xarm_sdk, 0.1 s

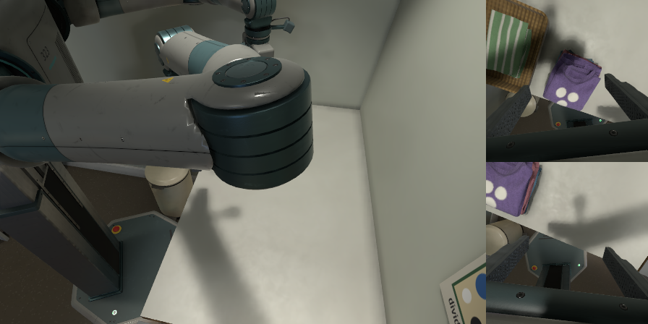R 385 -139 273, 1 1 -100, -22 -98 -2, 127. L 602 46 273, 0 0 -100, 4 -100 0, 126. Base. Camera 361 -661 772, 18 65 -74, 96 -27 -1
right.set_servo_cartesian([385.4, -139.3, 272.8, -179.1, -0.5, -12.7])
right.set_gripper_position(841)
left.set_servo_cartesian([601.8, 46.1, 273.2, 179.8, -0.2, 2.4])
left.set_gripper_position(835)
base.move(0.0, 0.0, 0.0)

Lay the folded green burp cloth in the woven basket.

right.set_servo_cartesian([381.1, -148.0, 272.9, -179.9, 0.0, -12.3])
left.set_servo_cartesian([598.9, 44.8, 273.0, 179.7, -0.2, 2.6])
